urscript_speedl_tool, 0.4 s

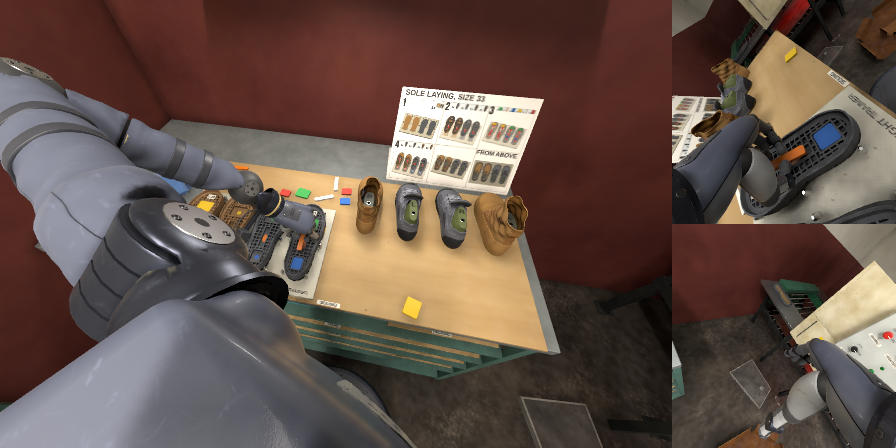R 561 280 -105, 0 100 0, 94 0 34, 96, tips 15 -12 123, 21 106 124, 4 106 125, -13 107 122, -28 104 102. L -91 579 379, 2 99 16, -98 -1 18, 3, tips 17 -33 107, 18 -57 109, 6 -45 63, -10 -43 56, -22 -41 51. Base. Head 45 53. Camera 643, 0 80 60, 100 0 0

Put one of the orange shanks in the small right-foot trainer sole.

speedl(in_tool([0.000, 0.000, 0.000, 0.00, 0.00, 0.00]), a=5) # right
rq_move(0) # right
set_thumb([0.000, 0.000, 0.000]) # right
set_index([0.000, 0.000, 0.000]) # right
set_middle([0.000, 0.000, 0.000]) # right
set_ring([0.000, 0.000, 0.000]) # right
set_little([0.000, 0.000, 0.000]) # right
speedl(in_tool([0.006, -0.004, 0.009, 0.04, 0.06, -0.12]), a=5) # left
rq_move(255) # left
set_thumb([0.000, 0.000, 0.000]) # left
set_index([0.000, 0.000, 0.000]) # left
set_middle([0.000, 0.000, 0.000]) # left
set_ring([0.000, 0.000, 0.000]) # left
set_little([0.000, 0.000, 0.000]) # left
set_base([0.000, 0.000, 0.000])
set_head([0.00, 0.00])
